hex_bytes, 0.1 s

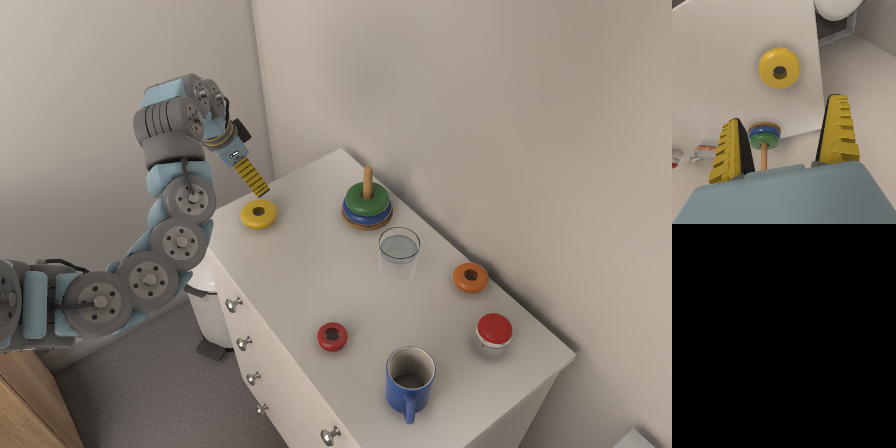R -192 817 873, 30 94 18, -52 0 86, 92. Base. Camera 948, -1 74 67, 100 2 0

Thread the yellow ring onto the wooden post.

8287FB868800800800003800800800
